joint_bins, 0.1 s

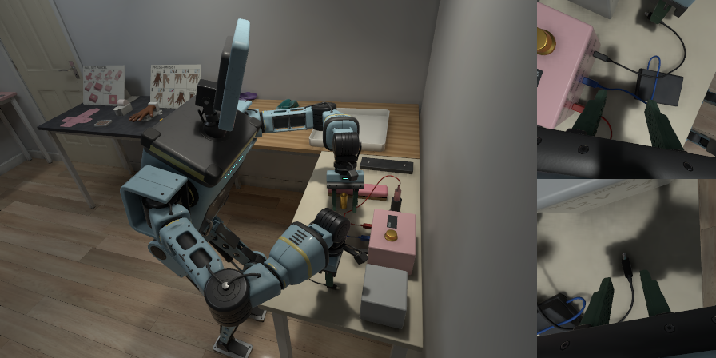R joints 108 36 -81 99 -99 94 -116, 521 -167 853, -1 1 -100, -4 -100 -1, 35. L joints 119 26 -81 97 93 -79 -9, 524 24 953, 6 -34 -94, -98 -18 0, 50. Torso joints 369. Base. Camera 643 -763 1649, -35 74 -58, 93 35 -11

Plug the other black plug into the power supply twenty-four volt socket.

127 128 128 128 127 127 129 82 128 128 128 128 128 128 128 116 128 128 128 128
